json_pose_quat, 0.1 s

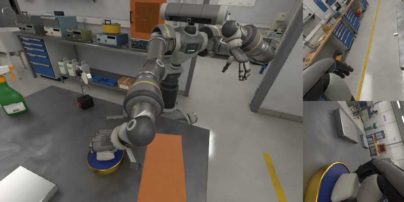R 611 -598 49, -48 4 -88, -27 -96 11, 34, tips 13 13 105, 18 61 106, 3 59 105, -11 55 103, -23 54 92. L 542 -1 228, 0 0 -100, -100 0 0, 81, tips 13 10 103, 18 -89 104, 3 -90 105, -11 -90 102, -24 -88 86. Camera 953 -603 453, -76 37 -53, 40 91 6
{"right": {"position": [0.611, -0.598, 0.049], "rotation": [0.017, 0.957, -0.148, -0.248], "gripper": 0.034, "thumb": [0.013, 0.013, 0.105], "index": [0.018, 0.061, 0.106], "middle": [0.003, 0.059, 0.105], "ring": [-0.011, 0.055, 0.103], "little": [-0.023, 0.054, 0.092]}, "left": {"position": [0.542, -0.001, 0.228], "rotation": [0.000, 0.707, -0.707, 0.002], "gripper": 0.081, "thumb": [0.013, 0.010, 0.103], "index": [0.018, -0.089, 0.104], "middle": [0.003, -0.090, 0.105], "ring": [-0.011, -0.090, 0.102], "little": [-0.024, -0.088, 0.086]}}

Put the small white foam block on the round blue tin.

{"right": {"position": [0.611, -0.599, 0.048], "gripper": 0.027, "thumb": [0.012, 0.018, 0.105], "index": [0.018, 0.060, 0.106], "middle": [0.003, 0.060, 0.105], "ring": [-0.011, 0.056, 0.103], "little": [-0.023, 0.057, 0.092]}}
